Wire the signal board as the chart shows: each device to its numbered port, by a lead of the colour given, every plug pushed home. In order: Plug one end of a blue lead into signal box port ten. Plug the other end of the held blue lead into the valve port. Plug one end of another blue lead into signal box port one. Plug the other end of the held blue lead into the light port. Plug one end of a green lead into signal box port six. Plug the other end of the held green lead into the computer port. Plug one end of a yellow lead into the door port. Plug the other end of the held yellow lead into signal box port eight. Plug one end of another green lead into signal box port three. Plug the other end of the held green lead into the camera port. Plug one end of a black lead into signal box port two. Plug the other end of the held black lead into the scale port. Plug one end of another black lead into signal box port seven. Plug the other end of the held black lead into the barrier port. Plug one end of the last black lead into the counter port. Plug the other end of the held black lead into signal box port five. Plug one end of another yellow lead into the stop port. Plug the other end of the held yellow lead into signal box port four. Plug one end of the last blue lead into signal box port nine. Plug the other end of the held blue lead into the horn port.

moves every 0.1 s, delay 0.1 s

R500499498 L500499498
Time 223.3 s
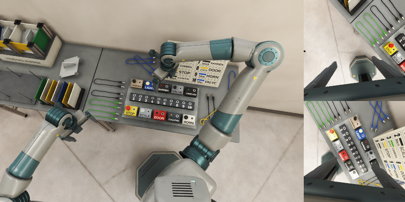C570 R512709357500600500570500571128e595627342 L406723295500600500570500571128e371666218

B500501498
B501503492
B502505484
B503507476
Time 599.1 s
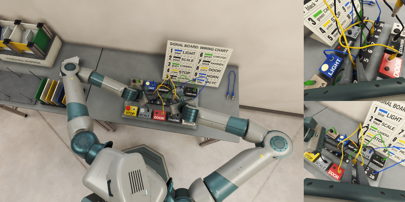C570 R528739344485582556597500525013e613670269 L500773364556578526542500409012e382706371

L500505499
L500502499499500501512
L500501499
R499498499 L500498499
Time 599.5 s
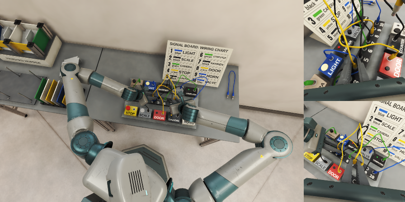C570 R529740344485582556597500525013e613671269 L500774364556579526542500409024e382707371

R496490498 L497488498500500500500
R491480497 L495478497
R483465497 L492462496e492476499
R475454496 L489450495500499500500e489466499
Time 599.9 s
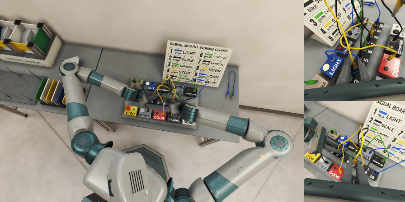C570 R527736344485582556597500525013e613669269 L499770363556579526542500409024e382705371

R463450496 L481442500500496501500
R451455494 L470442507499492501500
R439469493499500500500e453464536 L459449517499490502500
R431485492 L449458525498488502500
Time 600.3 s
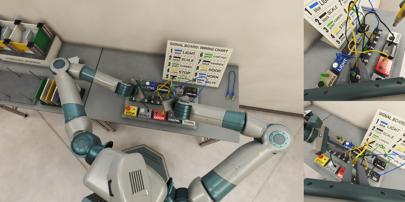C570 R515722343485582556597500525013e605657274 L492753364554579529547500412024e376694369

R428503492 L444464531498488502500
R429517492 L442468533499488502500
R433529492 L442468534499488501500
R437537491 L443469534499487502500
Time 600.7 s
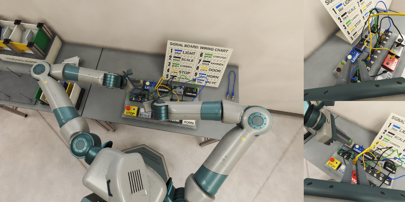C570 R492722341486582555597500525013e586650289 L474741374549581534558500418024e360688360

R442544492 L442469534499487501500
R445549493 L443469534500487502500
R452555495500499500500e445538537 L444470533500488501500
R460560497e452542531 L448472530500489501500
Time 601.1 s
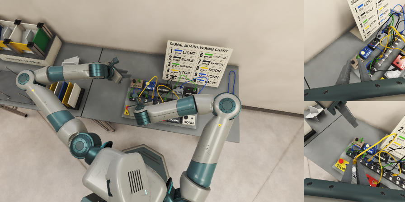C570 R473737339486582555597500525013e566657304 L456731386542581540569499427024e346687348

R474563501e465546524 L457477525500491501500
R485563503 L467482518501493501500
R494553504 L481488511
R498541502
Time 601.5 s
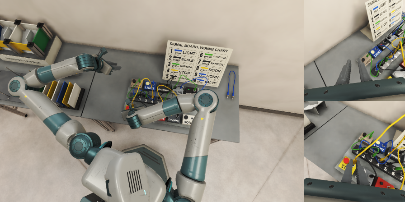C570 R464757340486583555597500525013e553671313 L442724394538582543575500434024e338688340

R499524501
L499498499500499500500
R500504499
hold
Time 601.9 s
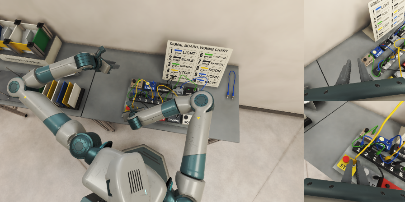C570 R464766341486583555597500526013e552679315 L440724395537582544576500435024e337688339

hold
hold
hold
hold
R501498498
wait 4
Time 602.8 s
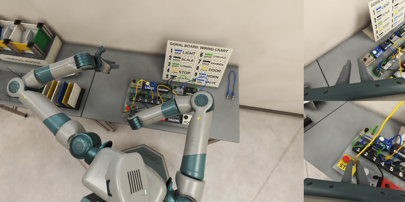C570 R464766341486583555597500526013e552680315 L440723395537582544576500436024e337688339

R500505499
R501510499
R501512498
R501511498
R500508498
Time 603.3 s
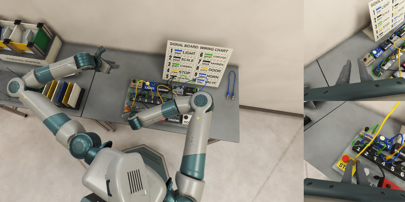C570 R464768341486583555597500526013e552682315 L440724395537582544576500436024e337688339

R500507499
R500506499
R501505499
hold
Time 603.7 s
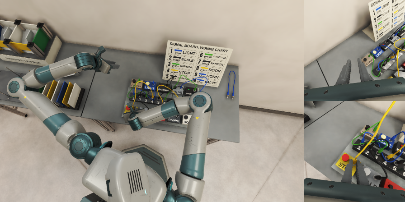C570 R464771341486582555597500526013e551684316 L440723395537582544576500436024e337688339

hold
hold
R501506499
R500510498
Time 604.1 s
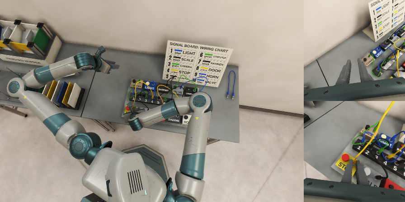C570 R464772341485582555597500526013e552684316 L440723395537582544576500436024e337688339

R500513498
R500514499
R501514499
R501510498
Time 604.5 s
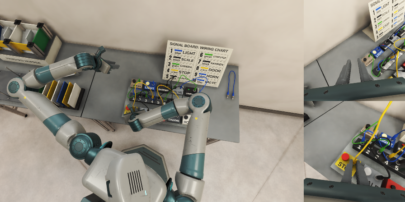C570 R464774341485581556597500526013e551686316 L440723395537582544576500435024e338688339

hold
hold
R501503498
R501497498
R501496498
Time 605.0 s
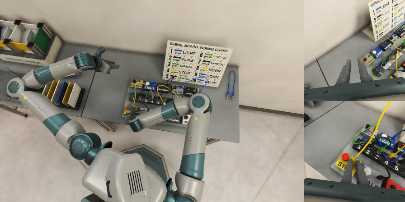C570 R464774341485581557597500526013e551687316 L440724395537582544576500436024e337688339

hold
hold
hold
hold
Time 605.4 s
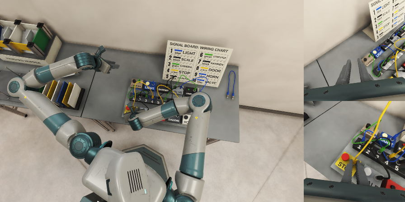C570 R464774341485583554597500526013e551686316 L440724396537582544576500436024e337688339

hold
R501501498
R501506498
R501507498
hold
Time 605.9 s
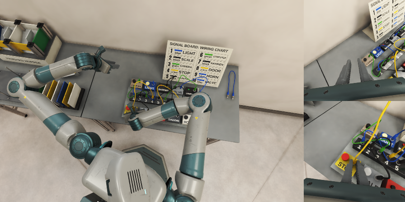C570 R464774341485582555597500526013e551686316 L440723395537582544576500436024e337688339

R501505498
R501502498498500499511
R501501498
R501499497
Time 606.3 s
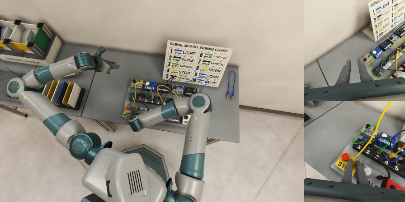C570 R464774341485582556597500526014e551686316 L440724395537582544576500435024e338688339

R502490493
R503482487
R506472479
R508463472
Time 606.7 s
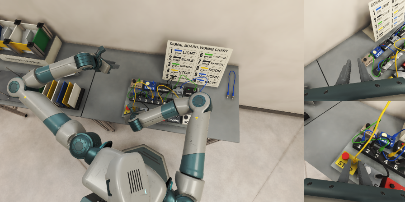C570 R465772339486583555597500526024e552685316 L440723395537582544576500436024e338688339

R515455471
R521450475
R531449488
R538450501
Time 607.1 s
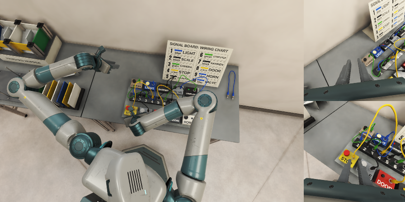C570 R468759331486582555597500526024e555675313 L440723395537582544576500435024e337688339

R544453511
R546455516e555464463
R546456518501500501500e554467459
R546456519e551470457
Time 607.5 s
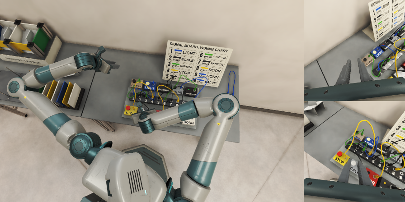C570 R481744333486583555597500526024e571662304 L440723395537582544576500435024e337688339

R546456519e547475456
R546456519
R545458519
R542461518
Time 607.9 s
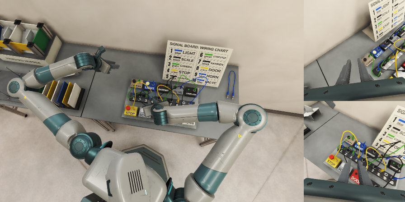C570 R496730339485582555597500526024e587653290 L440723395537582544576500435024e337688339

R535467515
R527475510
R516484505
hold
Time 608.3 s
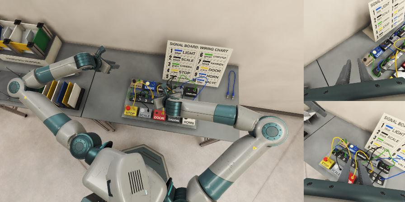C570 R508719345485582555597500526024e597649279 L440723395537582544576500435024e337688339

R503496500
hold
hold
hold
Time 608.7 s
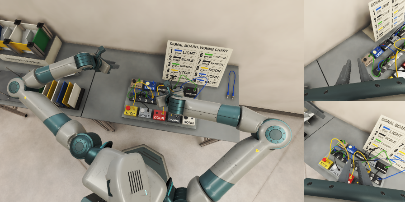C570 R510717346485582555597500526024e598648277 L440724395537582544576500436024e337688339

B500498502
B502490511
B504480523
B506469536
B507459547
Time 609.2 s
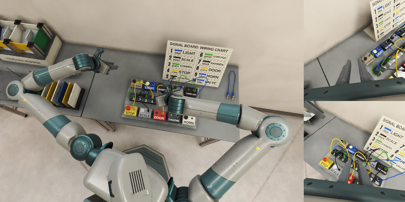C570 R509717346483582555596500529024e600648280 L438724393536582545579500438024e338688333

B509450557
B511444565
B513439572
B515435576
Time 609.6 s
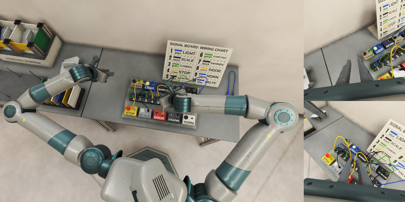C570 R510717345475582551590500544024e610649295 L432723380528582550587500451024e342688306

R500500500 B515433578
B515433578
B514435577
B514438573
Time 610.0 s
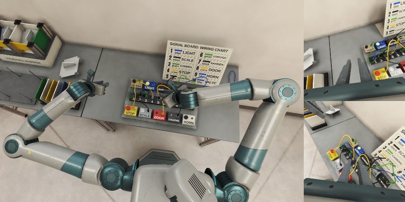C570 R510717345464582544577500563024e618649319 L426723362516582555596500472024e355688268

B512443567
B510450559
B508458549
B506467538
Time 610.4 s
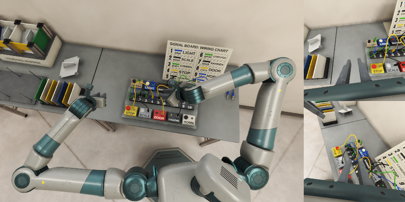C570 R509717345455582536563500577024e620649341 L424723345504582557600500492024e373688238

B504478526
B502489514
hold
hold
